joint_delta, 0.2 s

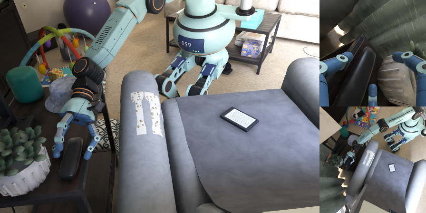R joints 4 74 35 97 27 -51, 875 54 563, 80 40 -44, 58 -68 45, 81, tips 0 -49 147, 42 24 146, -42 24 147. Torso joints 7. Camera 1088 493 1025, -66 -44 -61, -54 84 -3

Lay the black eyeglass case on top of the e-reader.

R498524464482497522493t500506500i495497500m505497500
